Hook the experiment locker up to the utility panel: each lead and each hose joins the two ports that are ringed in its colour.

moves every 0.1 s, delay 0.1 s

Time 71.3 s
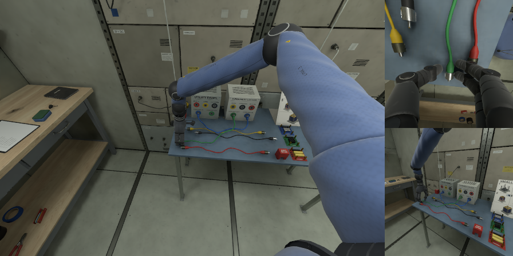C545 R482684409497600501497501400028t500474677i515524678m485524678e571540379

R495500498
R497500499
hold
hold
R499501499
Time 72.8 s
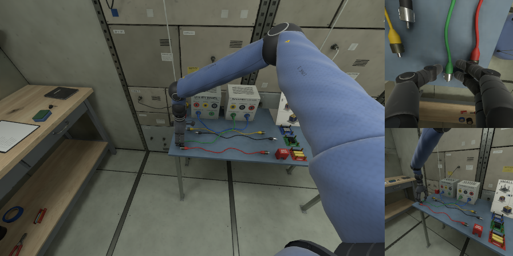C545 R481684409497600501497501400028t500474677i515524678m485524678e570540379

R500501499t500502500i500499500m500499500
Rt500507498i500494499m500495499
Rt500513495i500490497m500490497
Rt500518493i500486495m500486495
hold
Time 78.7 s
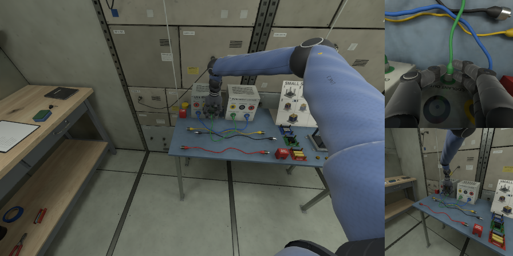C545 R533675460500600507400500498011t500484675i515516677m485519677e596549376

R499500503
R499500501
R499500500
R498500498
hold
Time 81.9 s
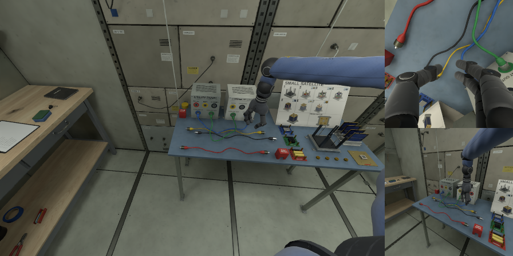C545 R596665426503600504447498585028t500474677i515525678m485525678e654547342

R541508481500518500500e525506473
R541512481500518500500e524509473
R538513483500518501500e521509475
R531516485500518501500
R523516489500518500500
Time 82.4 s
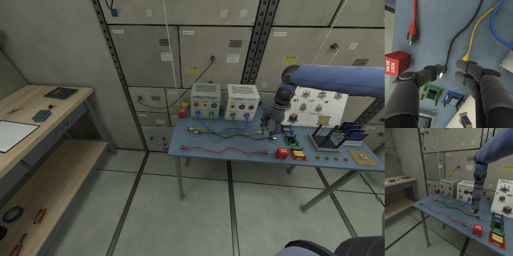C545 R618671417502600502479498598028t500474677i515525678m485525678e667550328

R514514493500518500500
R506513496500517500500
R501508498500510500500
R499502499
hold
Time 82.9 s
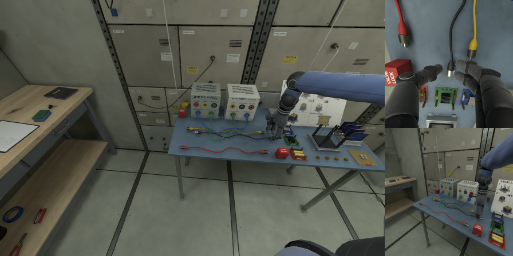C545 R623677415502600501505499600028t500474677i515525678m485525678e669554325

hold
hold
R501501500500502500500
R502503502500503500500
R502503502500503500500
R503502503500503500500
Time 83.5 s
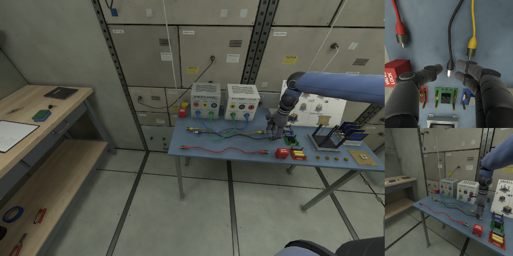C545 R624678416502600501507499600028t500474677i515525678m485525678e669554325

R502503502500503500500
R501504500
R500505499
R499505499
R499506499
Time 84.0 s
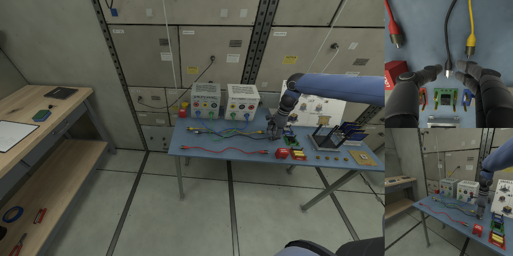C545 R625680417502600500510499599028t500474677i515525678m485525678e669555326

R500506499
R500505499
R499505499e499499502
R499504499
R499504499
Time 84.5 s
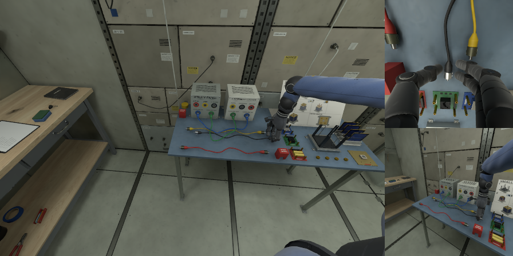C545 R625684417502600500510499599028t500474677i515525678m485525678e668557327

R499504499
R499500499
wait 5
Rt500501500i500499500m500499500
Rt500510500i500491500m500490500
Rt500504499i500497500m500497500
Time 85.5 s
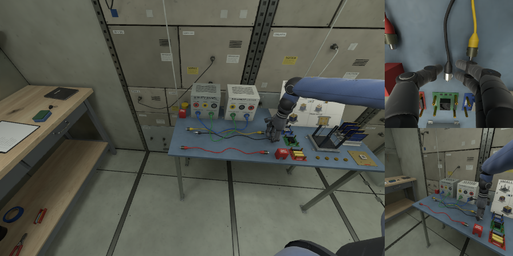C545 R625684417502600501510499599027t500475677i515524678m485524678e668557327

Rt500511496i500492497m500492497
Rt500516493i500488495m500488495
Rm500487495
Rm500488496
Rt500513495
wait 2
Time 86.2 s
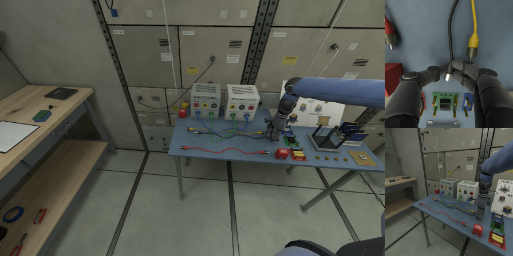C545 R625685417502600501510499599012t500483675i515516676m485519677e668557327

R498493499
R497486500500499499500
R493481502500492499500
R489480504500485500500
R487481506500482500500
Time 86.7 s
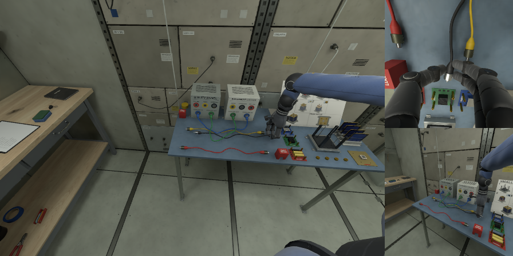C545 R623678418502600501502499600012t500483675i515516676m485519677e668555327

R485482508500481500500
R483484508500481500500e492489509
R482484509500481500500e491490511
R482485509500482500500e491492510
R481487510500482500500
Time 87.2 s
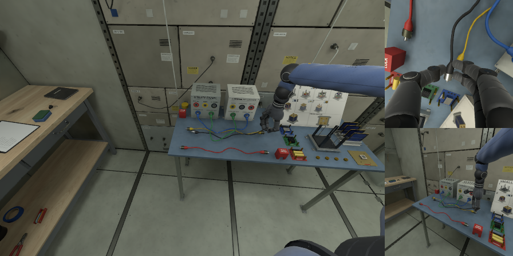C545 R615670423502600502468499595012t500483675i515516676m485519677e665551331

R481489509500481499500
R481486511500481499500
R481489511500481500500
R481490511500482500500
R480490511500482500500
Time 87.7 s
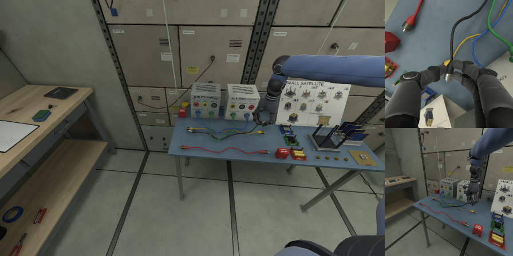C545 R605662429502600503437499577012t500483675i515516676m485519677e658545337

R480490511500481500500
R480491511500481500500e486491513
R481491512500481500500
R480491513500482500500
R481493513500482500500
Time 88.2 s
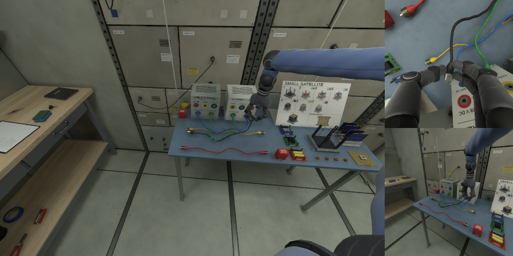C545 R595658435501600503414499551012t500483675i515516676m485519677e651542344

R480493514501481500500
R481493514501481500500
R482494515500482499500
R484495515500482499500e480492514
R488498514501481500500
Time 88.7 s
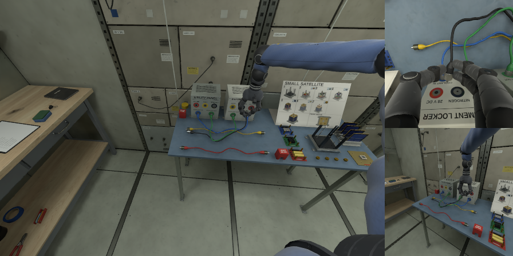C545 R585655443500600503402500518012t500483675i515516676m485519677e641539352

R493499511501482500500
R497500506500489500500
hold
R499500499
hold
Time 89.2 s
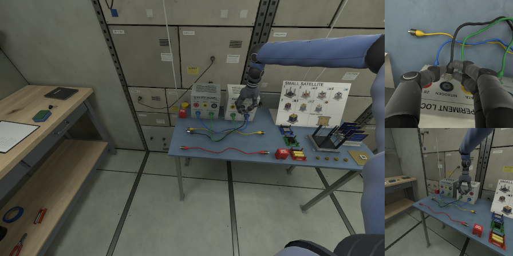C545 R582655448500600503400500497012t500483675i515516676m485519677e636537355

hold
R499501501
R499502503
R499502505500499500500
R499502505
R499502504
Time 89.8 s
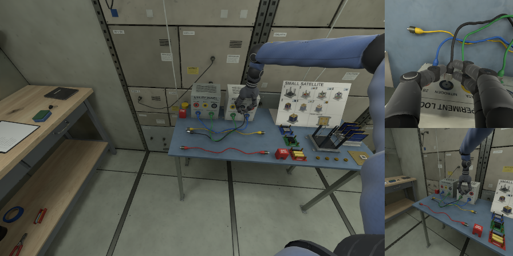C545 R582656450499600503400500496012t500483675i515516676m485519677e634538356

R499502504501499500500
R499501504
R500501504
R500502504
R500502504
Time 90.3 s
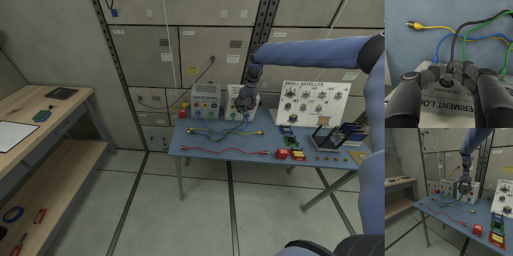C545 R582657453499600504400499496012t500483675i515516676m485519677e633538357

R499500503
R499499503
hold
hold
hold
R499499503t500521490i500485494m500482493
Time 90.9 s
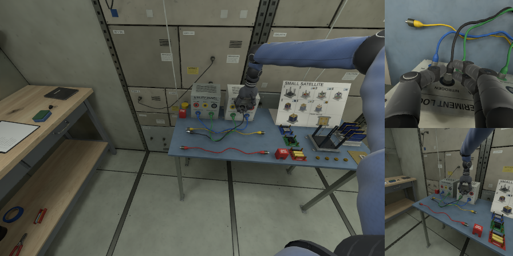C545 R582657454499600504400499496012t500483675i515516676m485519677e631539359

R499499505t500523489i500483493m500479492
R500499506t500523488i500482493
R500499506t500523488
R499499507
R499499508
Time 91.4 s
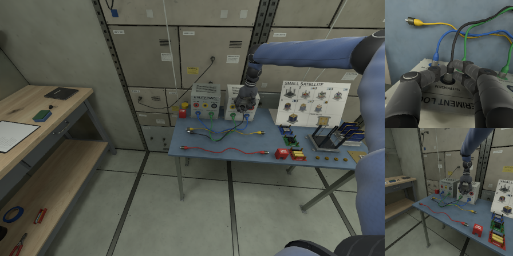C545 R583657456499600503400500496011t500484674i515516676m485519677e630539360

hold
R499499504
R499499503
R499499501
R498500499
R498500497
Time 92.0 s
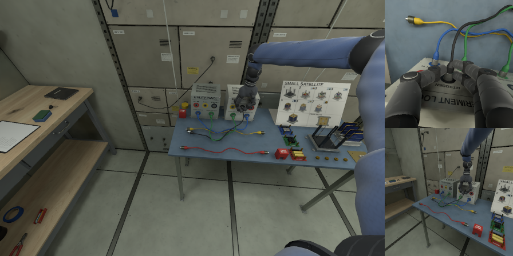C545 R583657457499600503400500495011t500484674i515516676m485519677e629540360

hold
hold
R498499498500500500500t500523489
Rt500516493i500488496m500485494
R498499498t500502499i500500499m500496499
Rt500492502i500508502m500504501
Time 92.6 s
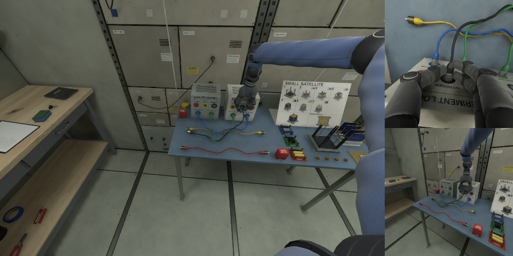C545 R583657456499600504400500496012t500483675i515516676m485519678e630539359

R499499498t500490502i500509502m500506501
Rt500491502m500506500
Rt500496501m500503500
Ri500501500
R499495498t500501500
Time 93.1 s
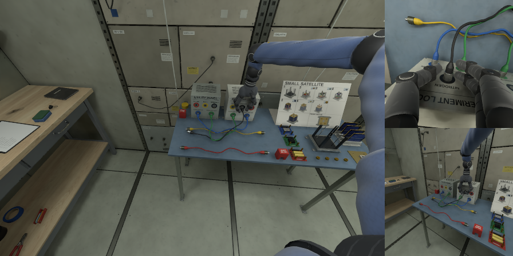C545 R582657456499600504400499496029t500473677i515525678m485525678e630539359

R499488496
R496481492500498500500e503487496
R490479487500495500500e504486495
R483481485500492499500
R478485486500491499500
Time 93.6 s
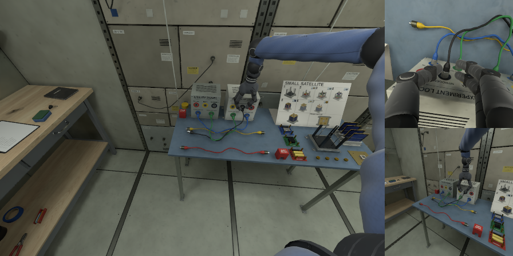C545 R580649452499600504400500491028t500474677i515525678m485525678e632534357

R473489488499492500500
R471491489499492500500
R470493490499491500500
R470495491500491500500e490494505
R470496491500492500500
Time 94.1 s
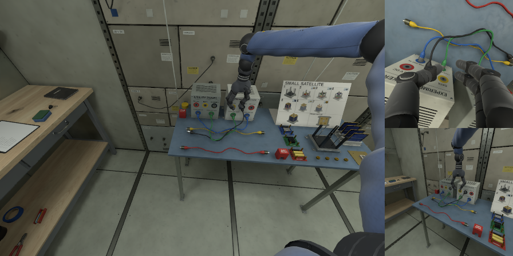C545 R566644446499600504403500475028t500474677i515525678m485525678e629530358

R470495491500492500500
R475495491500491500500
R482495492500491500500
R490497494500494500500
R495498496
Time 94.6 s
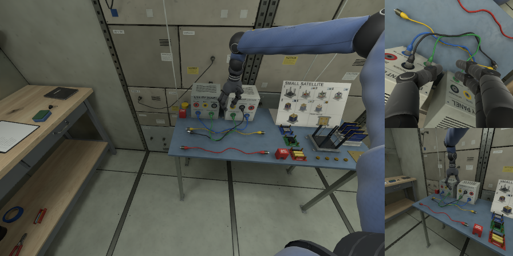C545 R554641442499600504408501460028t500474677i515525678m485525678e624528361

R498499498500499501500
hold
hold
Rt500497501i500503501m500503501
Rt500481505i500519505m500518505
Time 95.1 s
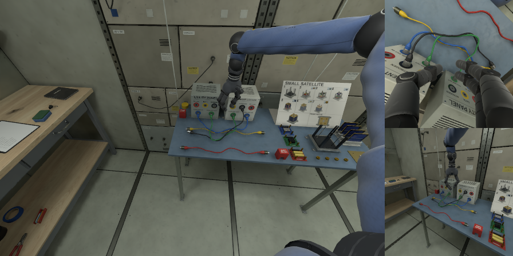C545 R553641442498600504409500458029t500474677i515525678m485525678e624528360

Rt500461506i500539505m500539505
Rt500446500i500555500m500555500
Rt500456495i500542496m500542496
Ri500527494m500527494
Rt500487495
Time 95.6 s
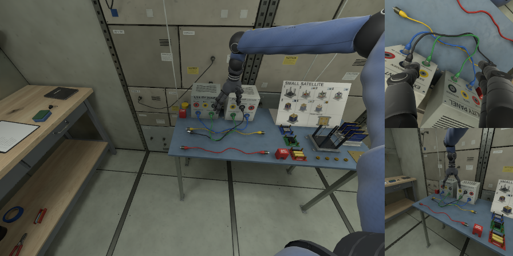C545 R553641442498600504409500458144t500415679i515582681m485582681e624528360

hold
Rt500497499
R498501498t500509500i500493499m500492499
R495502496t500513501i500489500m500489500
R492503495t500512500i500489500m500489500
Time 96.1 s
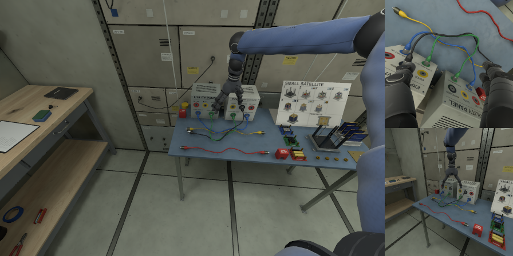C545 R553641441498600504409500459148t500413677i515585679m485584679e624528360

R490504495500499499500t500509500i500489500m500489500
R488505495500497499500t500507499i500490499m500489499
R485507495500495500500t500506499i500490499m500490499e493500504
R482508495500494500500t500506500i500489500m500489500
R480509494500494500500t500507500i500488500m500488500
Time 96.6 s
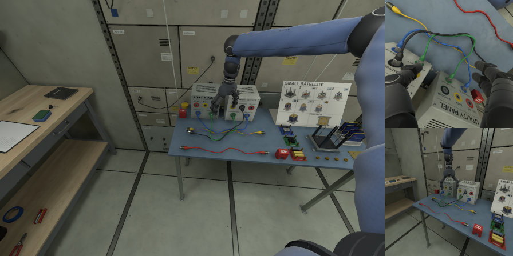C545 R547644439499600503411501454117t500428676i515567678m485567678e621528362

R478510494500493500500t500508500i500488500m500487500
R477511494500493500500t500509500i500488500m500488500
R476511494500493500500t500509500i500488498m500488497
R476511494500494500500t500509500i500488493m500488492
R477512494500494500500t500509500i500488488m500487486
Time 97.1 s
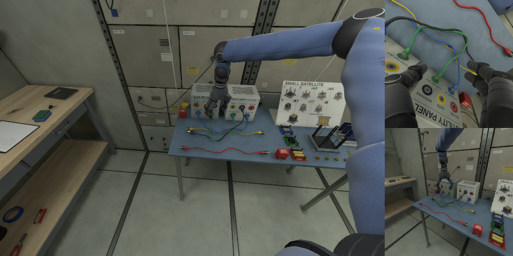C545 R535650436499600503418501443085t500440677i515548677m485547676e614530366

R477513494500493501500t500509500i500487485m500488486e488504506
R477513494500493501500t500511495i500489489m500489490
R477513494501493500500t500512490i500490495m500490496
R476513495501494500500t500512485i500492498m500494499
R477514495500494500500t500512487m500495500
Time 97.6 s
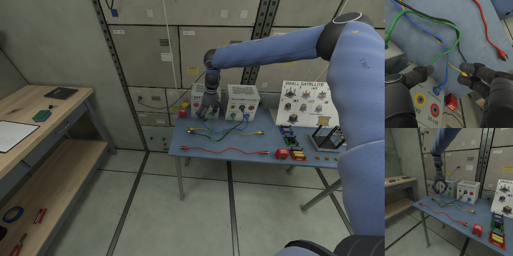C545 R523657433498600503426501433048t500458669i515529661m485528660e606533370

R478515495500493500500t500509492
R478515495500493500500t500507497
R479515495500493500500t500505499i500499500
R479516495500493500500t500505500
R480517495501494500500e486507505
